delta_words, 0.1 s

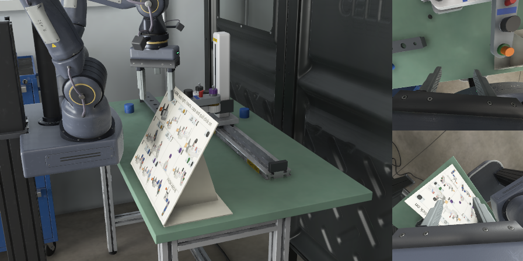R -103 332 1162, 0 100 0, -97 0 23, 60. L -145 391 1713, 1 100 0, 8 0 -100, 63. Base. Camera 664, -1 34 94, 100 2 0

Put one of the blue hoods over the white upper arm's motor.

R right 0 tipaway 0 L left 8 down 8 away 23 tipaway 0 B500500500
